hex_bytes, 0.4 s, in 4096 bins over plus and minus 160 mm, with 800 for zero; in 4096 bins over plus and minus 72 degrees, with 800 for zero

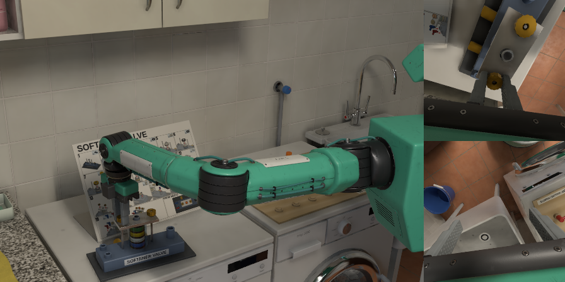R 819 652 1759, 0 100 0, -97 0 -26, 110. L -230 725 1268, 1 100 2, 69 1 -73, 23. Base. Camera 869, 1 37 93, 100 -2 0

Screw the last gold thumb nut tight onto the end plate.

8008008008008008000008018038037FE7FED49E46800800800
